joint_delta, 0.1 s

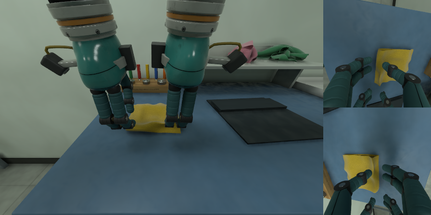R joints 92 42 -80 119 -107 81 98, 392 -26 924, 23 5 -97, -97 1 -23, 22, tips 0 -20 146, 12 19 147, -12 19 146. L joints 126 44 -122 124 -97 43 103, 392 74 920, 23 -6 -97, 97 0 23, 22, tips 0 20 145, 12 -19 147, -12 -19 147. Torso joints 479. Base. Head 0 31. Camera 198 0 1056, 85 0 -52, 0 -100 0

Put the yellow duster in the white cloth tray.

R501509519460561495446501t500500500i500500500m500500500 L496516515459614510381501t500500500i500500500m500500500 B500500500 E500499
